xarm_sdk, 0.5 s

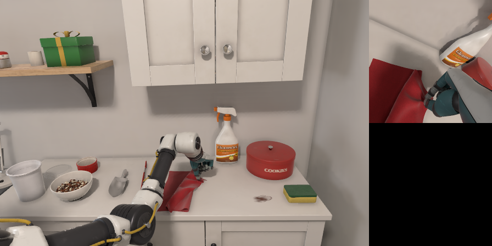R 674 -511 830, 0 0 -100, 90 -43 0, 0, tips 15 40 124, 17 52 126, 6 44 74, -10 40 66, -21 39 60. Camera -170 -518 1369, 94 6 -34, 5 -100 -5
arm.set_servo_cartesian([674.0, -511.4, 829.5, 179.9, -0.2, 64.5])
arm.set_gripper_position(0)
arm.move_thumb(14.6, 40.2, 124.2)
arm.move_index(16.7, 52.1, 125.6)
arm.move_middle(6.3, 43.9, 73.7)
arm.move_ring(-10.1, 40.1, 65.7)
arm.move_little(-21.1, 39.4, 59.9)

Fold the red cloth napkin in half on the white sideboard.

arm.set_servo_cartesian([664.0, -534.3, 829.2, 180.0, -8.8, 64.8])
arm.move_thumb(15.1, 37.8, 124.2)
arm.move_index(16.3, 55.9, 125.4)
arm.move_middle(6.4, 43.8, 74.2)
arm.move_ring(-9.5, 40.1, 65.3)
arm.move_little(-21.3, 39.4, 59.2)
